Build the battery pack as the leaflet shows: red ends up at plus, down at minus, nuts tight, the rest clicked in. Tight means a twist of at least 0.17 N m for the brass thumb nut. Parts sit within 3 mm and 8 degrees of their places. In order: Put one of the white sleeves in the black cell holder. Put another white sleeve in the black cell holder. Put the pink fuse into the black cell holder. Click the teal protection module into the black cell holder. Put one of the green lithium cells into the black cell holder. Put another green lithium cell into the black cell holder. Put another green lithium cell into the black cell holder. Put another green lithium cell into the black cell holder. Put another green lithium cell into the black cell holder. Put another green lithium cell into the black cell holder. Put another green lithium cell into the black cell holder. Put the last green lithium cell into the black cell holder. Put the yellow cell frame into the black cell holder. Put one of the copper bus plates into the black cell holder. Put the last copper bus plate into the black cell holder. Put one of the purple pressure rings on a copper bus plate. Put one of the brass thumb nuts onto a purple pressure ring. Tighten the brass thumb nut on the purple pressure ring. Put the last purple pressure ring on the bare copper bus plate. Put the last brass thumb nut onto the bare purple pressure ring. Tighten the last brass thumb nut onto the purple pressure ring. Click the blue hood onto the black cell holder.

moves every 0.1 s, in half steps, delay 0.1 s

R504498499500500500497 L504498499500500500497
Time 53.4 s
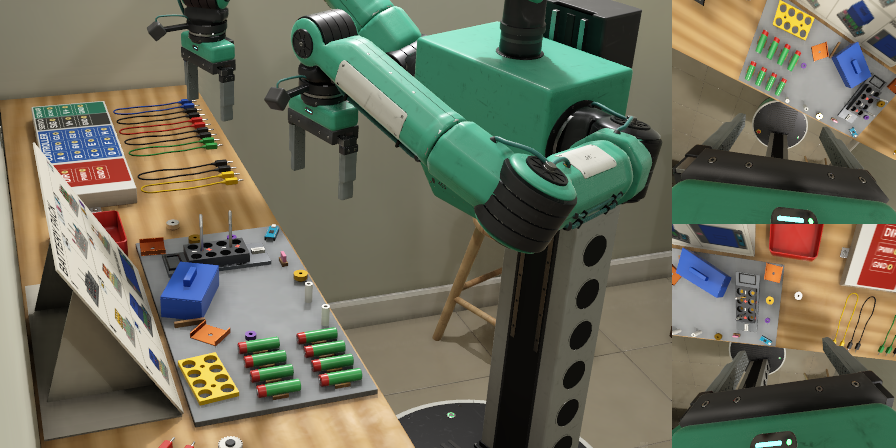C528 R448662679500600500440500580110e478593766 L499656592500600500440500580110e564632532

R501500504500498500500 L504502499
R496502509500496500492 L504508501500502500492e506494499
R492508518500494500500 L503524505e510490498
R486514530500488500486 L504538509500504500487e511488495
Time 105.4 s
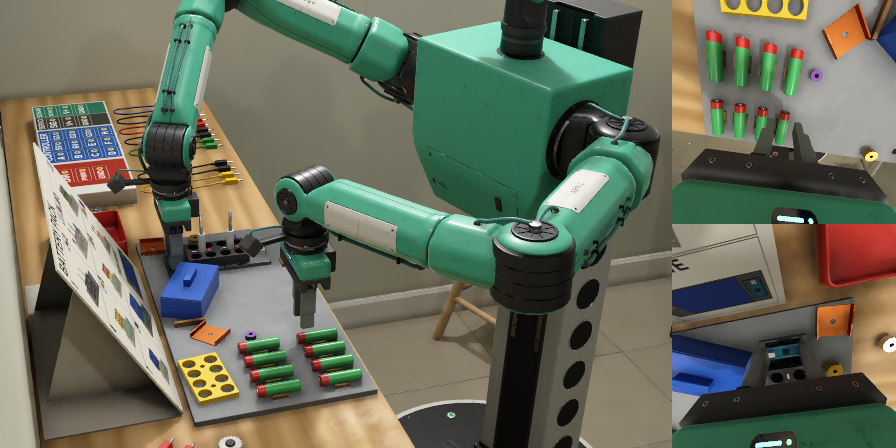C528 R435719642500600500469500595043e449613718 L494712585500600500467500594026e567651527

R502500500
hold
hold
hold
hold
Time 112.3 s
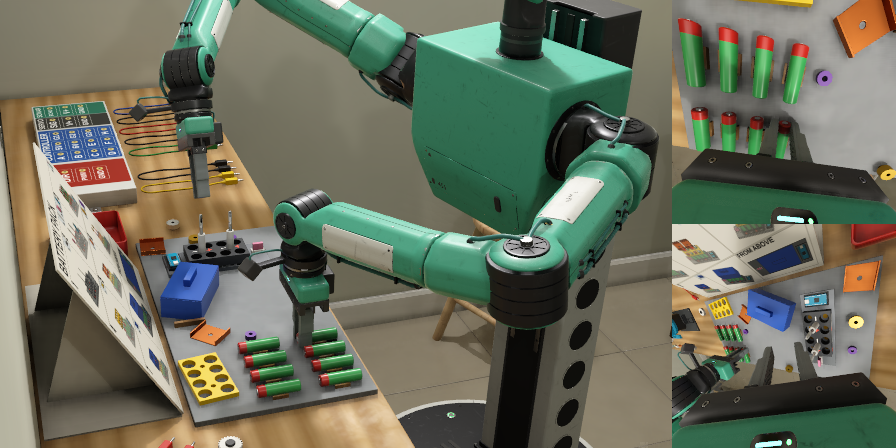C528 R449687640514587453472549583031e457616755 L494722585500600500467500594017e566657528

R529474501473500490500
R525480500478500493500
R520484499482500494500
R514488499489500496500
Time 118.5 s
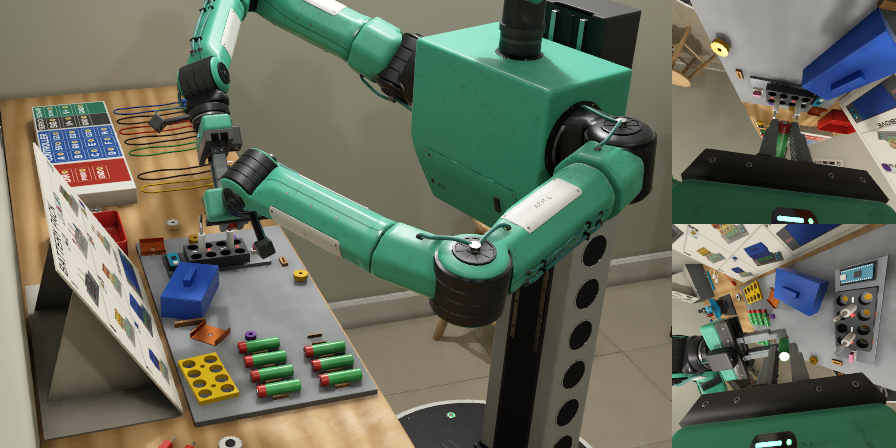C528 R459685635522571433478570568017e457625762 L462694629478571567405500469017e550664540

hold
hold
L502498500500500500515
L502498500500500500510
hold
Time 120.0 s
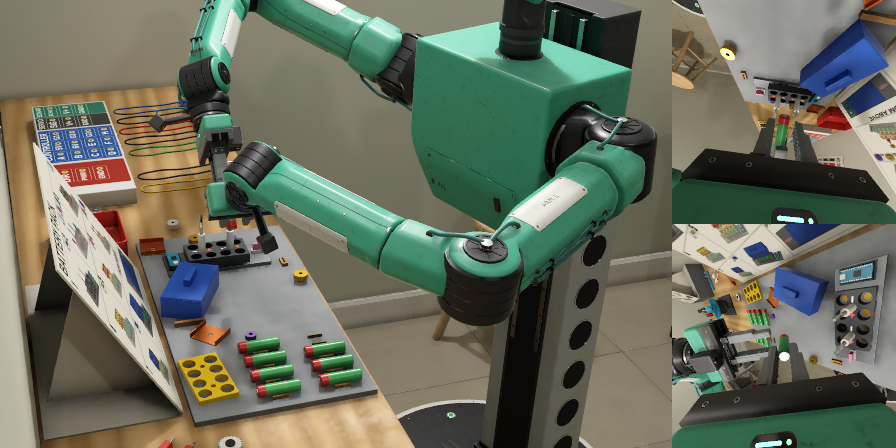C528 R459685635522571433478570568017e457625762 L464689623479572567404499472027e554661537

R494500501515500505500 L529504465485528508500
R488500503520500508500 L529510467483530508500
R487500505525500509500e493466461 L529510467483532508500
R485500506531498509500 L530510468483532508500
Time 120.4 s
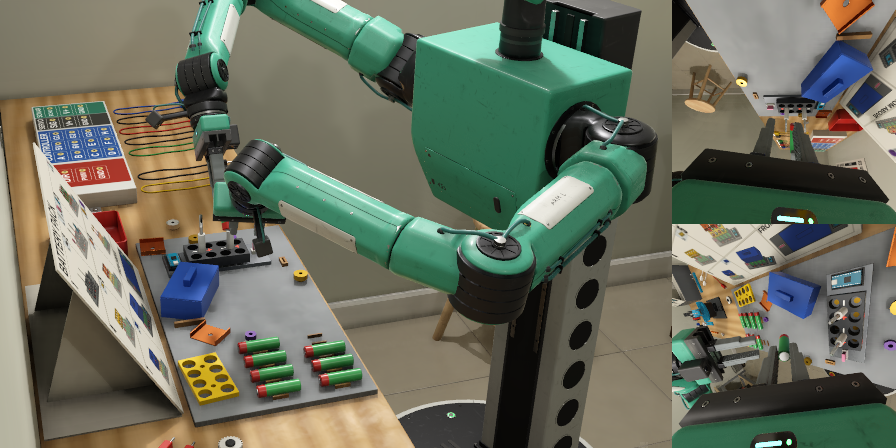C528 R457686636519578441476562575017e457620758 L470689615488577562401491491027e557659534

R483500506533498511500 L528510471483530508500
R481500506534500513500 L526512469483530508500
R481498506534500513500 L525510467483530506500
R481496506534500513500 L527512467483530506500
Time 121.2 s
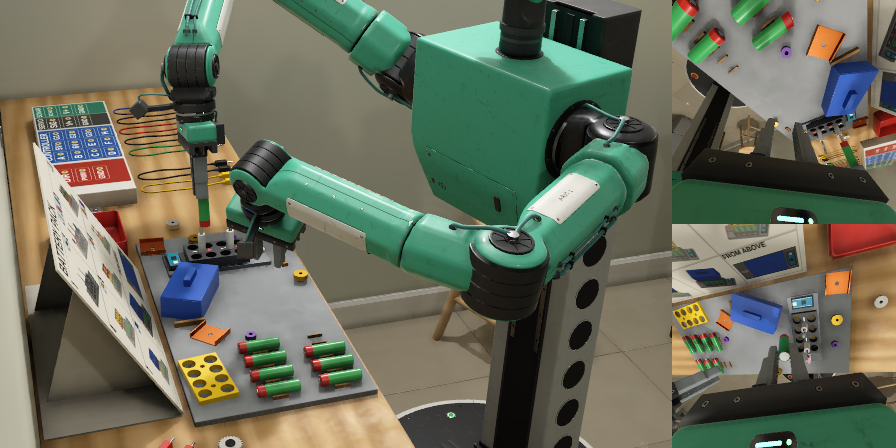C528 R448686639505599484469516594017e458601735 L480695601502590544409484538027e560656532

R489526507520500508500e488512456 L525508467483530508500
R497538503511500504500 L525510467483530508500
R500548500 L525512467483530508500
R502546500 L523510468483530508500
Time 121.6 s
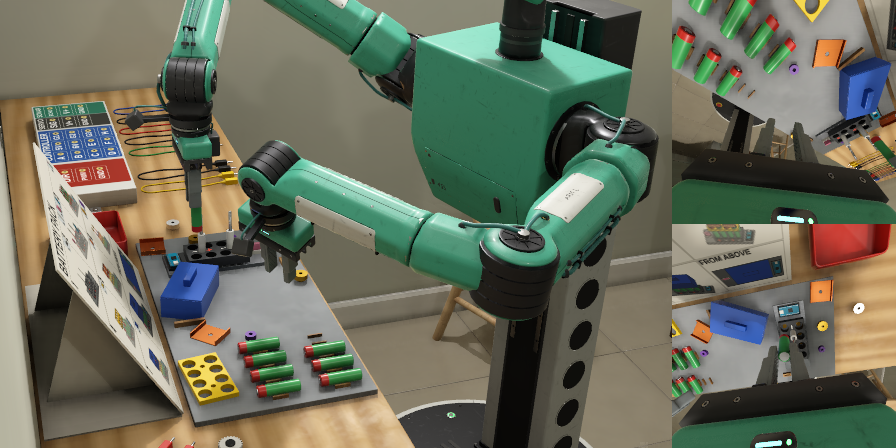C528 R445691640500600500468500595017e456602726 L485697594505595532421484559027e563654530

R502540501 L523510468483530508500
R500530502 L524510470483530508500
R502518501 L524512470483530508500
R502506501 L522512470485528508500e515488492
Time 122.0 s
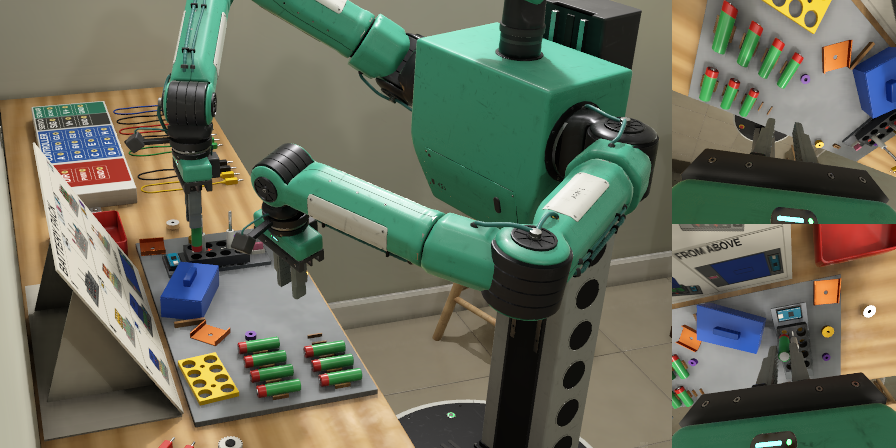C528 R445700640500600500468500595017e454605724 L490700587505598519437488577027e566653528

Re497506497 L521512468485528508500e517490492
R502498501 L521514466483528508500
L519518469485526506500
L517528476489522505500
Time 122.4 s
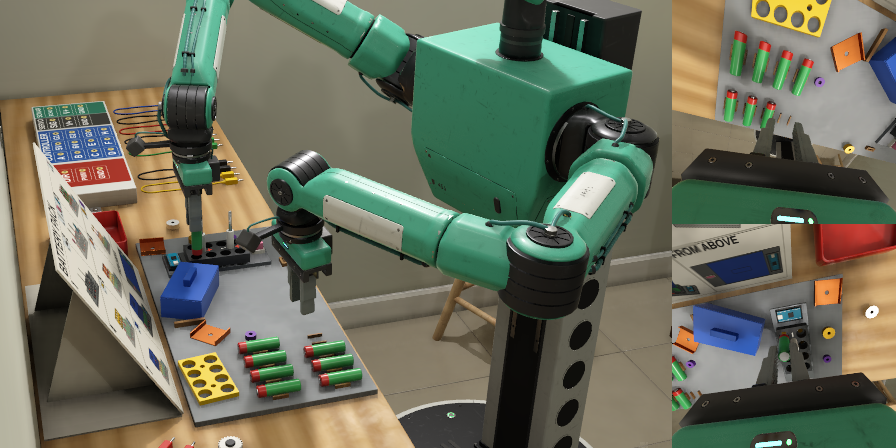C528 R445701640500600500468500595017e454605724 L494703580502600507456495590027e571651525

L513540485493516504500
L507548494495508503500
L504550499
L502550500
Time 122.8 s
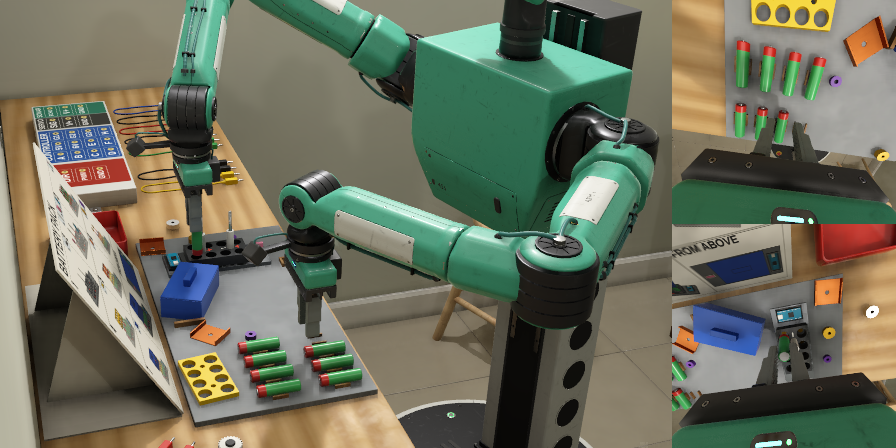C528 R445702640500600500468500595017e454605724 L496711576500600500467500594027e574654524

L501546498500500500500
L501534498
L504520499
hold
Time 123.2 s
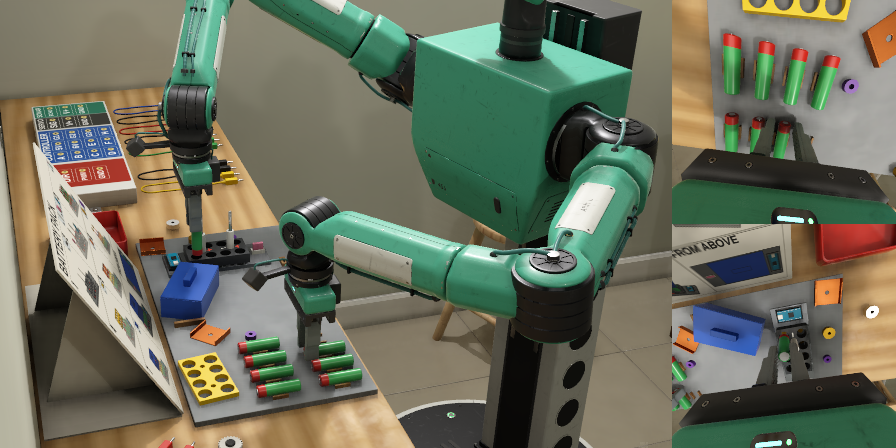C528 R445702640500600500468500595017e454605724 L496721576500600500467500594027e574659524

L502500501
hold
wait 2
R500498500
hold
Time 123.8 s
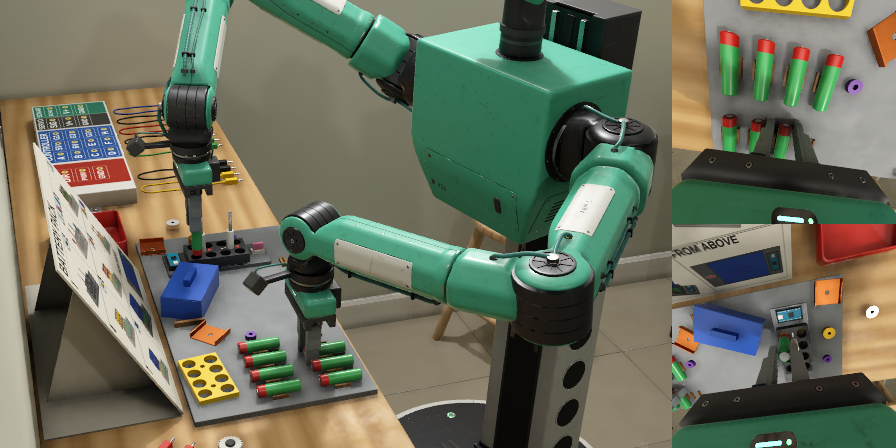C528 R445702640500600500468500595017e454605724 L497722576500600500467500594027e574660524

R500500500
R500502500
R500504500
R502504501
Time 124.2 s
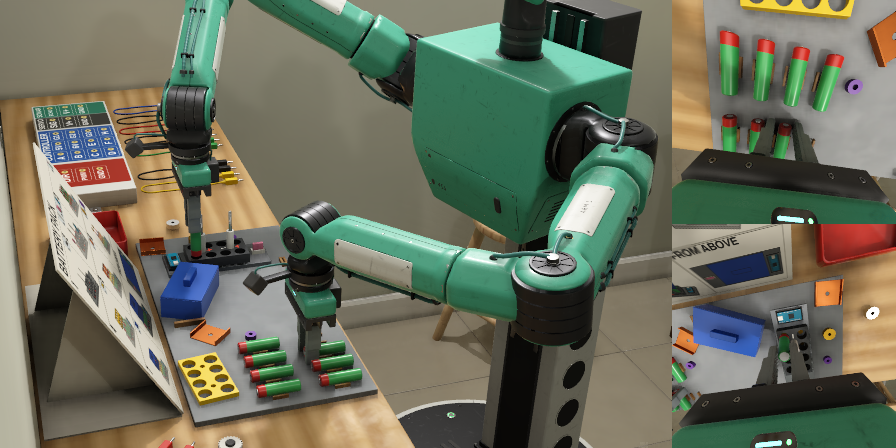C528 R444702640500600500468500595017e453606723 L497722576500600500467500594027e574660524

R502504501
R502504501
R502506501
R502508501
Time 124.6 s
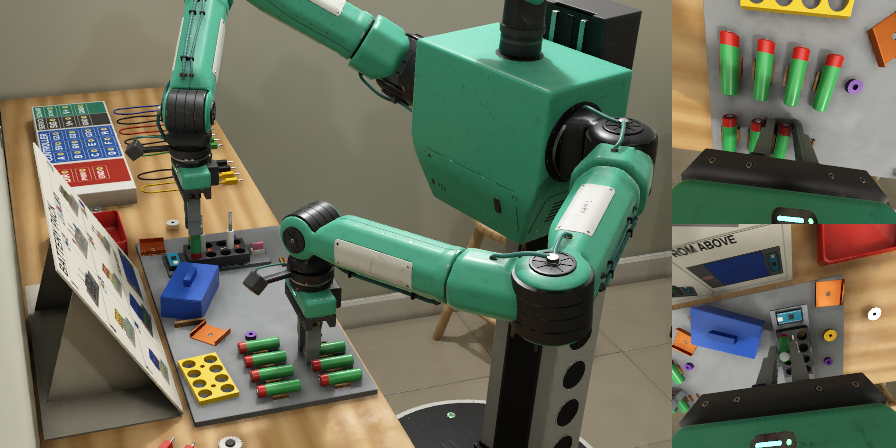C528 R444703640500600500468500595017e453606723 L497722576500600500467500594027e574660524

R502510500
R502510500
R502506501
R502504501
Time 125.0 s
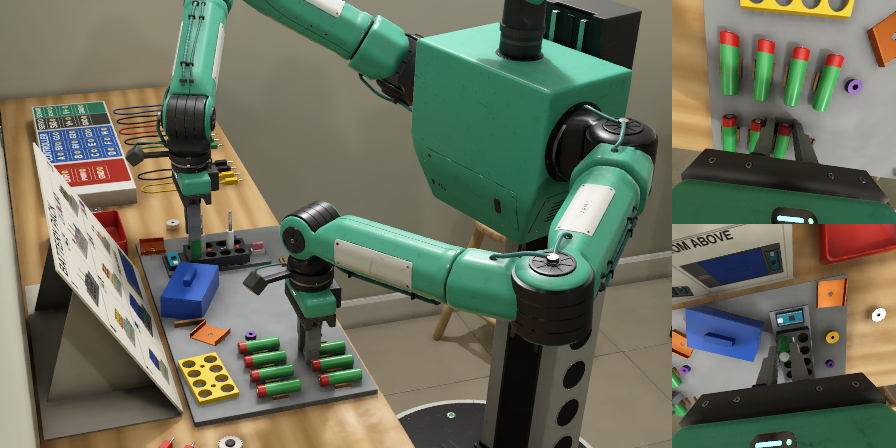C528 R444706640500600500468500595017e453607722 L496722576500600500467500594027e574660524

R502504501
R502504500
R502504500
R502504501
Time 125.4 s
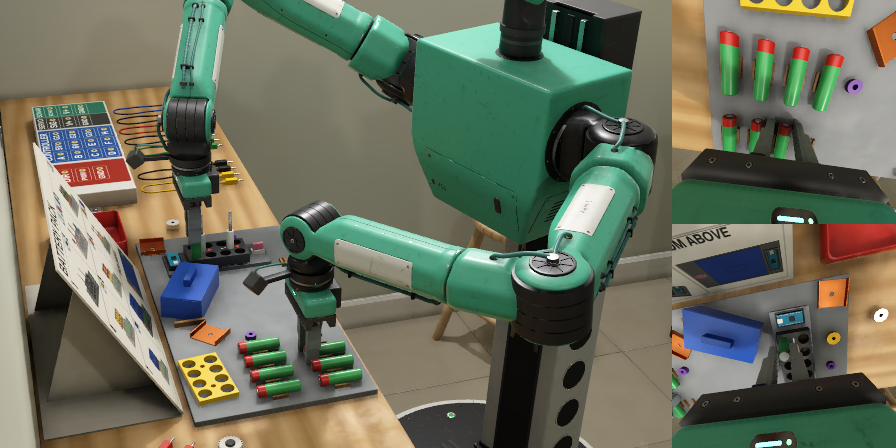C528 R444707640500600500468500595017e452608722 L497722576500600500467500594027e574660524

hold
hold
R500502502500500500514 L500498502500500500497
R500498502500500500506 L501498504500500500473
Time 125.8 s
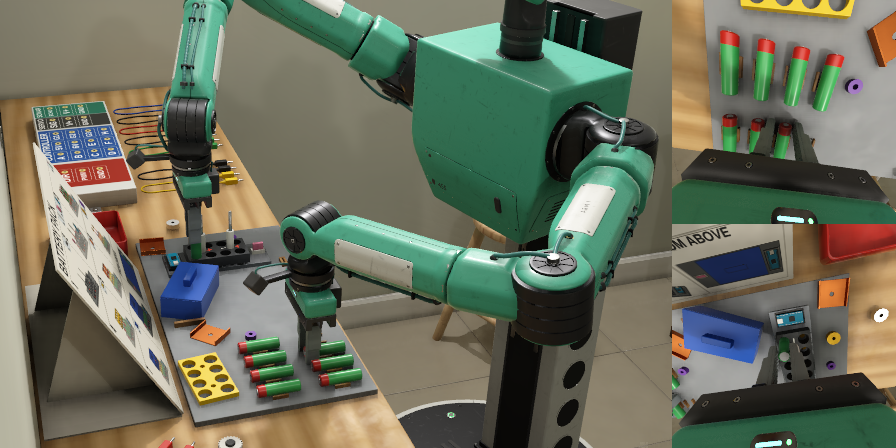C528 R444707640500600500468500595017e452608722 L497722576500600500467500594024e574660524

hold
hold
hold
hold
hold
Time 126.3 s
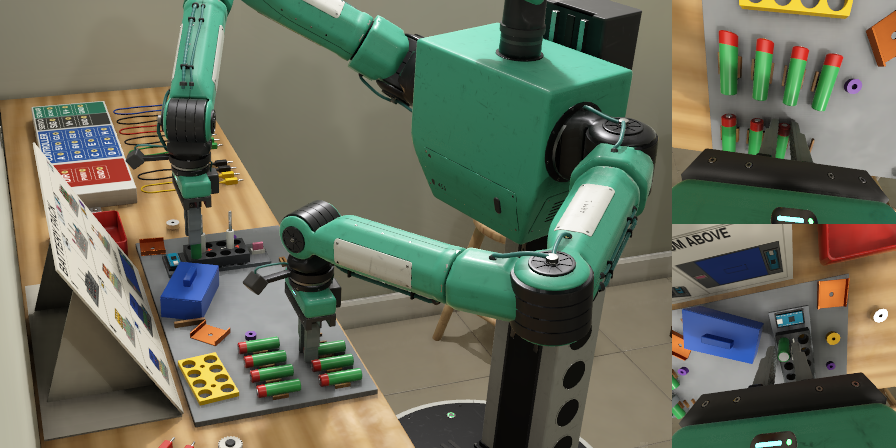C528 R444707640500600500468500595023e452608722 L496722576500600500467500595017e574660524

R502494500 L500492502
R501490498 L500482502
R504482499 L500468502
R504476501 L500458502502498500500
R502470501 L497454513505490497500
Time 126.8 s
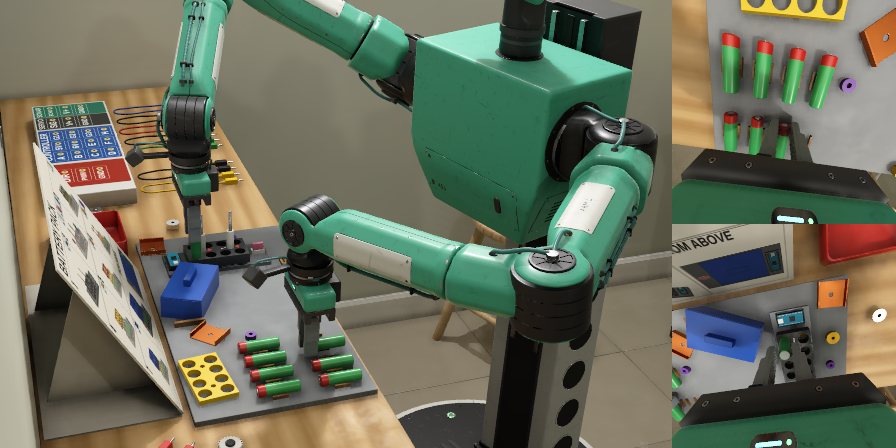C528 R444705640500600500468500595023e453607722 L496719576500600500467500595017e573658524

R502466501 L491456525509482496500
R502460500 L485468532513476493500
R502454500498500500500 L480480538515472492500
R504458501495500497500 L478486538517470492500
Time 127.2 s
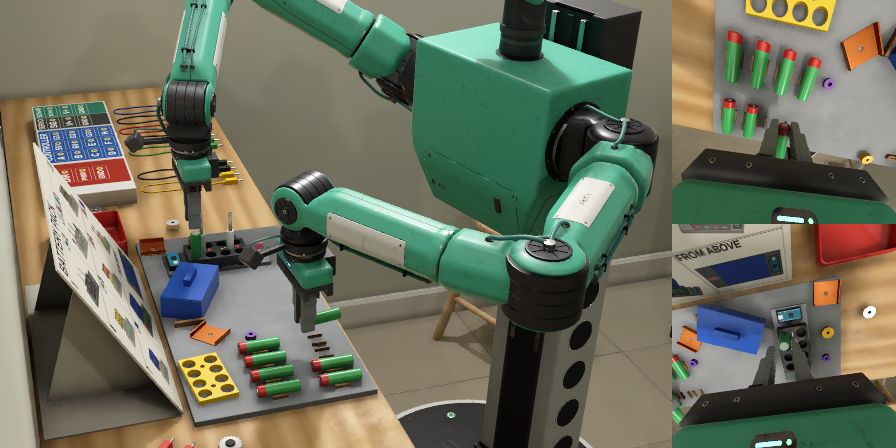C528 R444698640500600500468500595023e454604724 L494710581503600506456495590017e570656526

R507466503491500496504 L478486538517470492500
R511472502487500495500 L478484536517470492500
R513476501483500496500 L478486536515470494500e478502513
R515484501480500494500e496522544 L478488538515472494500
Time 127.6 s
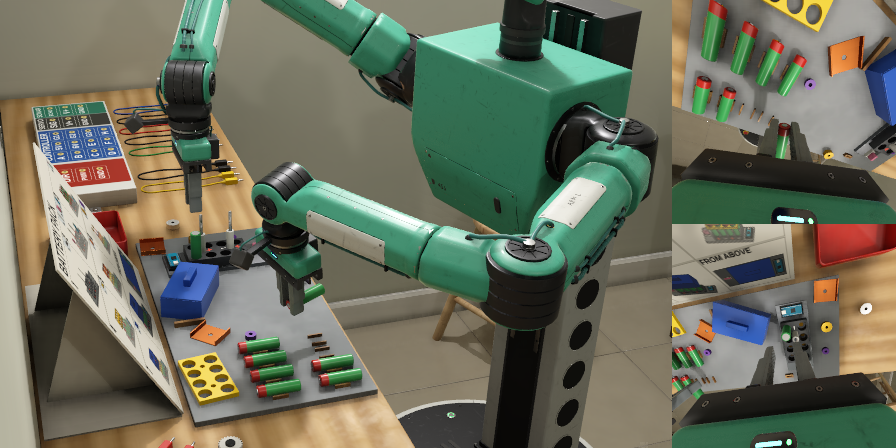C528 R445691640502600493469507595027e456603730 L489707589506598519437489577017e565657529

R516488500478500493500 L480488539517470492500
R517492502478500493500 L480488539517470492500
R514486499478500493500 L480484539517470494500
R516486498478500493500 L482486537515470492500
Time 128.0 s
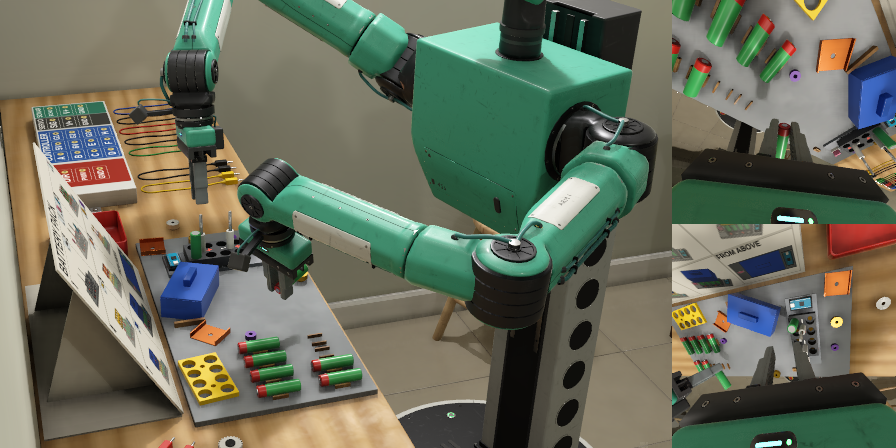C528 R448688640507597478469523592027e456608741 L484705597506595532421485560017e561659531

R516484498478500493500 L482488537517470492500
R516486500478500493500 L480486536517472494500
R517488502477500491504 L478486536517470494500
R517488502478500493500 L476484536515470492500
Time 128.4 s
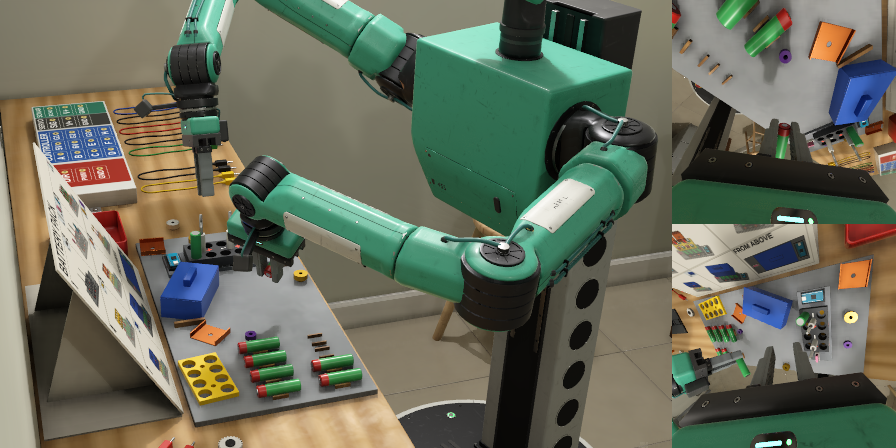C528 R451686640512592462471539587027e456613750 L479702605503590544409484539017e558661534

R515486501480500492500 L474486539515470492500
R516486498480500492500 L476488538517470494500
R516486498480500492500 L478490536517470494500e490508509
R515486501480500494500 L479488534517470492500
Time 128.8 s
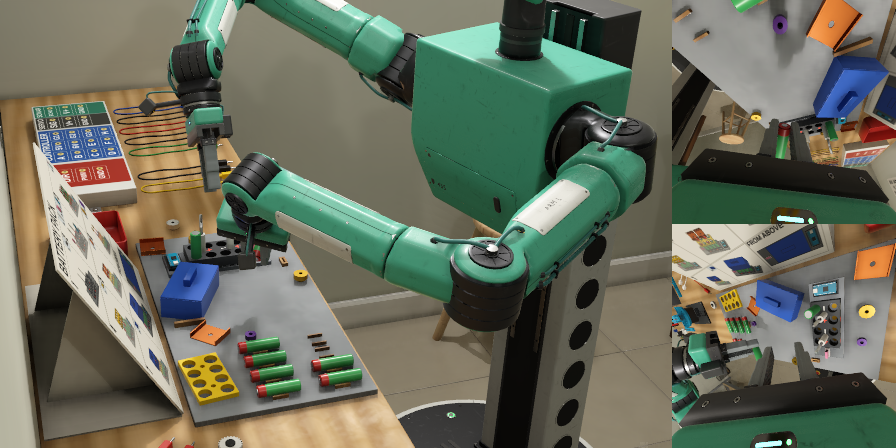C528 R454683640517584449474554580031e457620759 L473700613497584554402486516017e555664536

R515488501482500494503 L479484534517472492500
R513488501485500495500 L477484534517472494500
R508490500489500496496 L477486534515470494500
R508490498491500496500 L481486531515472492500
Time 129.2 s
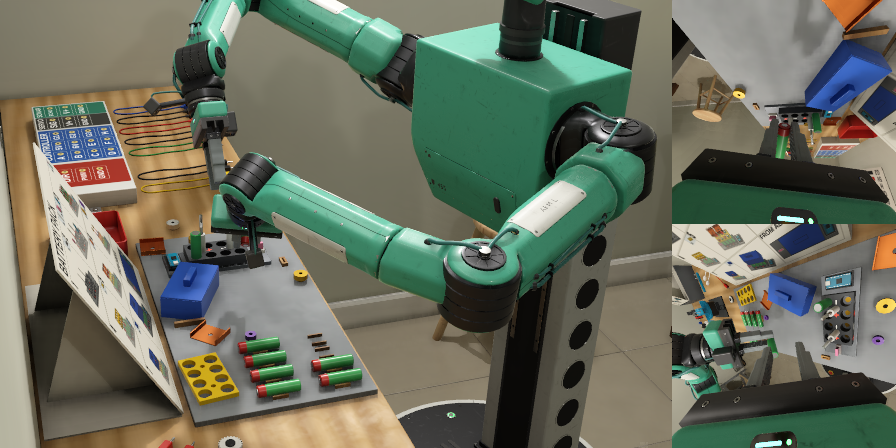C528 R456681640520576438476565572034e459626765 L468697621489578562401492493017e553665538

R508494498491500498500 L483486531513476495500
R506496499494500499500e501496504 L485490524511480495500
R506496499496500499500e501488498 L490492519509484496500
R507500494 L494494510506488499500
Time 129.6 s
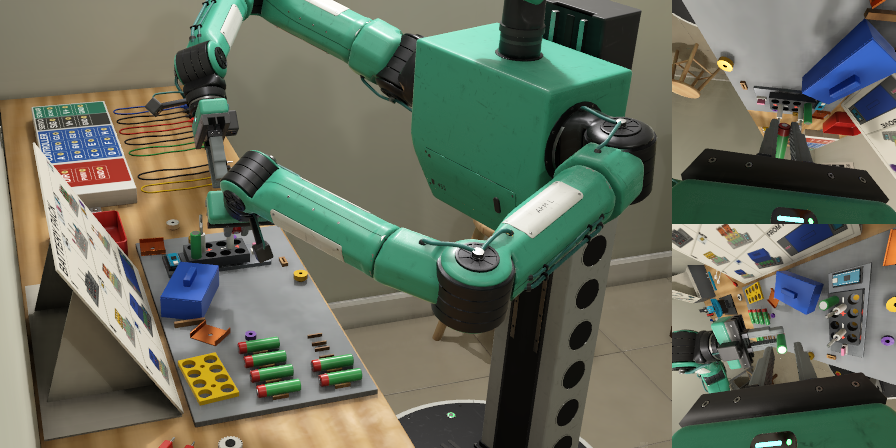C528 R457680640521571433478570568030e460628768 L464695627481572566403498475017e551666539

R508508490500500500503 L497496505
R510516483 L498496500502498500500
R513524478500500500494
R512520481
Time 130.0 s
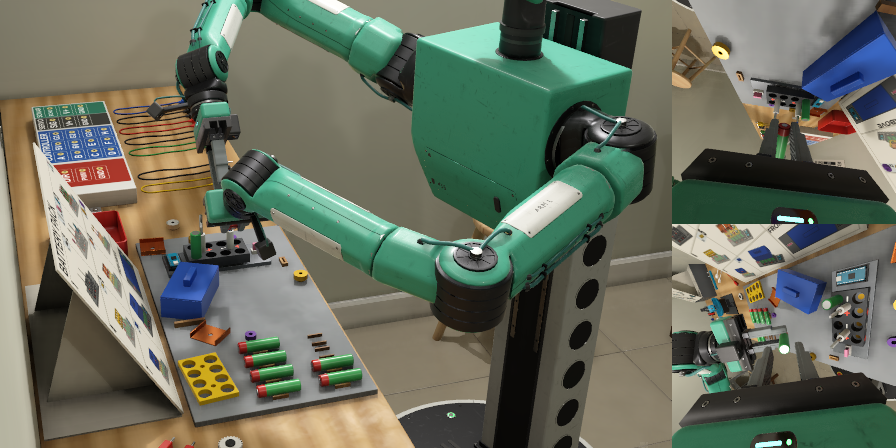C528 R458682638522571433478571567033e459626765 L462694629478571567405500469017e551666540

R507512486
L504498501
hold
hold
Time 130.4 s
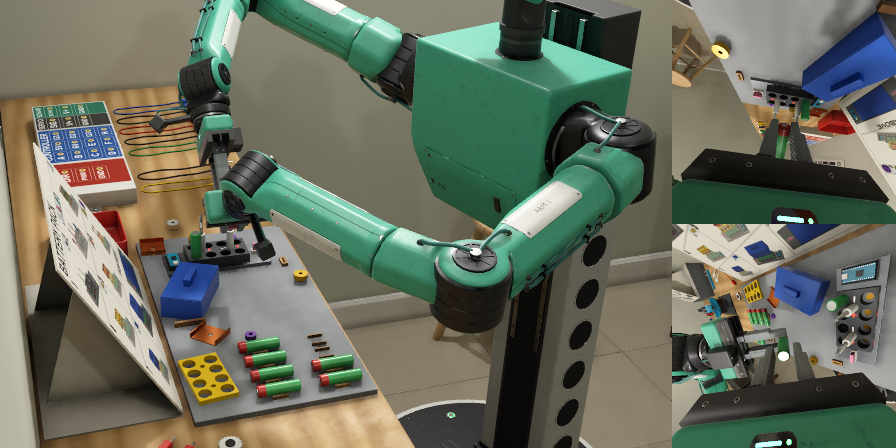C528 R459685635522571433478571567027e457625762 L462695629478570568405500469017e551666540

R502498500500500500473
hold
R504498499
hold
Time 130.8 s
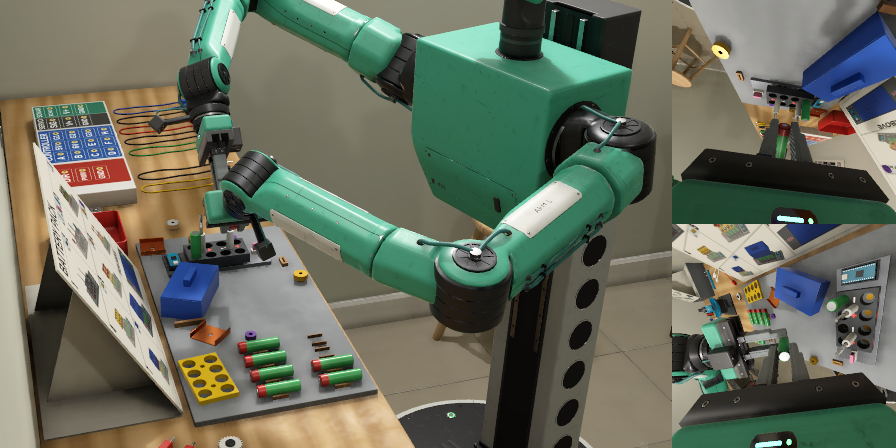C528 R459685635522571433478571567017e457625762 L462695629479571568405500469017e551666540

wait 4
R504498499
hold
hold
L502498500500498500514
L502498500500498500510
hold
hold
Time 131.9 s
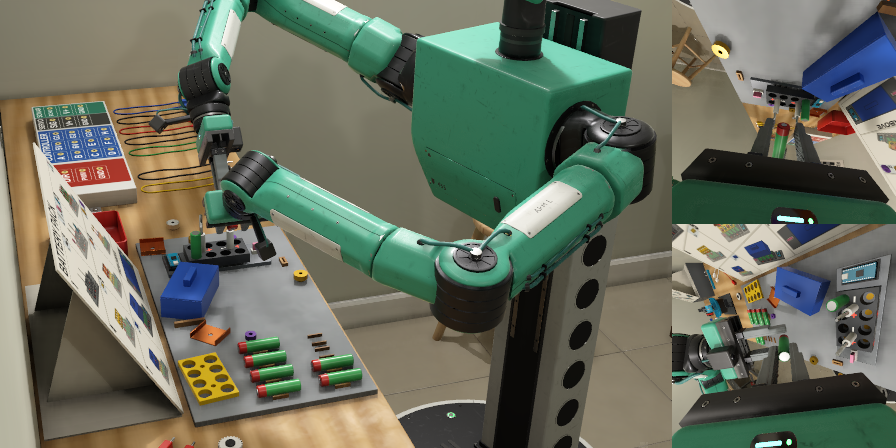C528 R459685635522571433478571567017e457625762 L462695629478571567405501469028e551666540

hold
R504496499
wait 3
L503492495
L506484488
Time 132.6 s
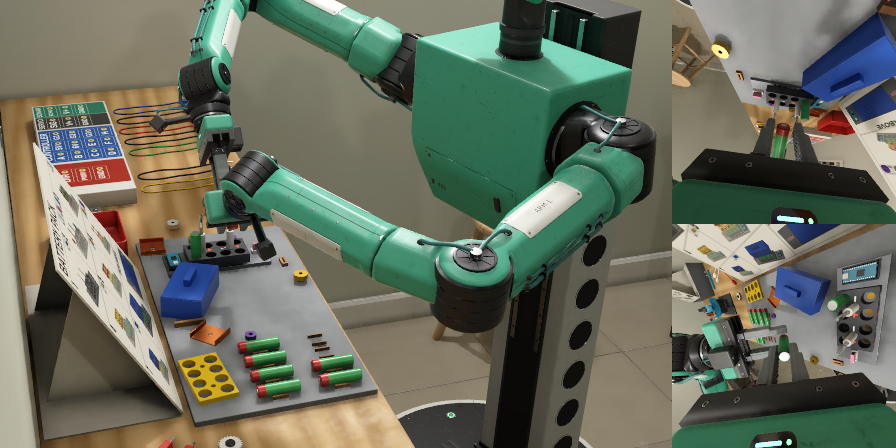C528 R459685635522571433478571567017e457625762 L462695628478571567405501469027e551666540

L510474479
L516466470498498500500
R502498500502500501500 L518470461497490497500
R499496502505500503500 L519480459496482491500
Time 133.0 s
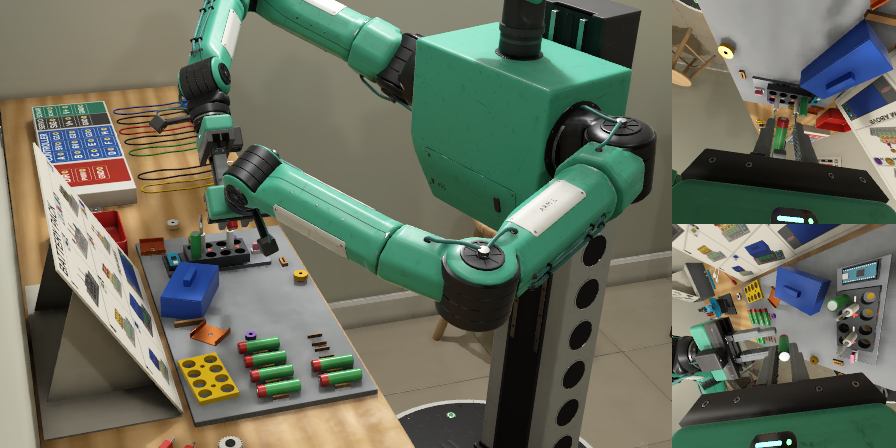C528 R459685635522571433478571567017e457625762 L463690624477571567405500468027e553664537

R495496503509500504500 L516494463494476485500
R493496504513500505500 L512504471492472483500
R489494507520500506500 L513512474492470485500
R485492508525500509500 L514512470492468485500
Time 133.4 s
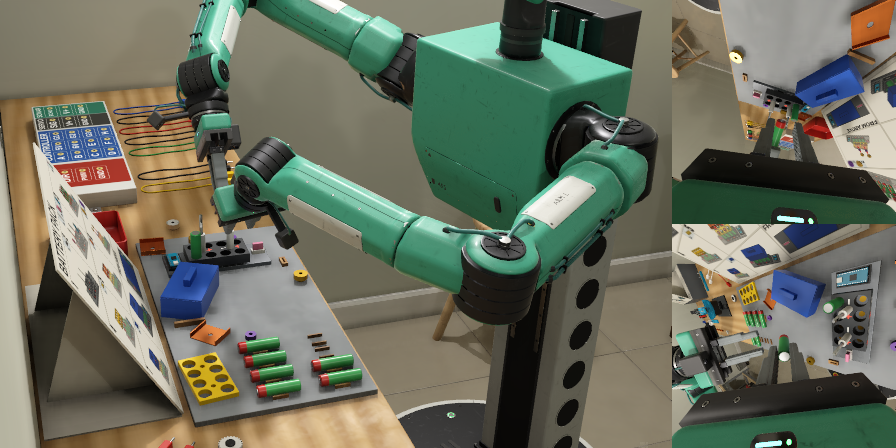C528 R458685635520575438476566572017e457622760 L466689617474576560412507452027e558658533

R483492508529500510500 L516510470492468483500
R481492508531500511500 L517508469490470484500
R479490509531500511500 L517510469492472485500
R479490509531500511500 L514508470492470485500
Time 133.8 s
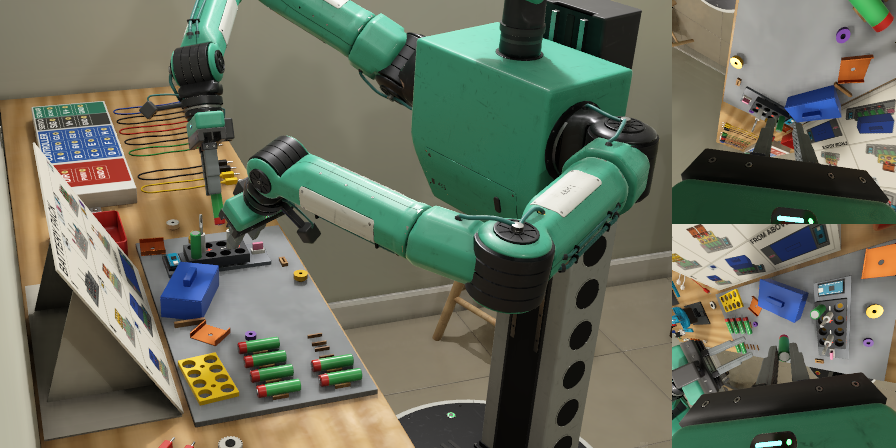C528 R454684637515588454472548583017e458612752 L469691610471582548427513433027e561652531

R480488511531500511500 L514512472492470483500
R480488513533500511500 L514512472492470483500
R480490513533500511500e503466442 L514512472492470483500
R480490511531498511500e498480445 L514510472491470486500
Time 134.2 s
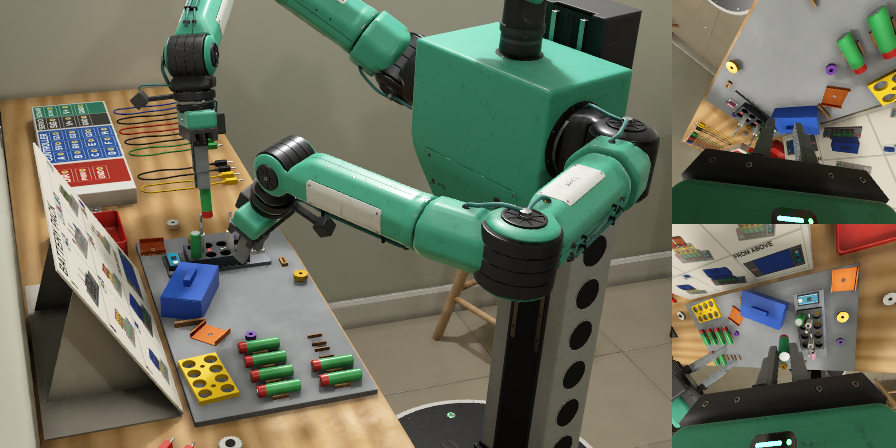C528 R449682640508597476470525592017e459602741 L471694604471588537445517418027e563647530

R478490520529498510500e493496461 L516512472491470486500
R478494528527500510500e496498472 L516510472492470483500
R483512533e496504491 L518510471492470483500e499476504
R491530531505500503500e494512508 L516512472492470483500
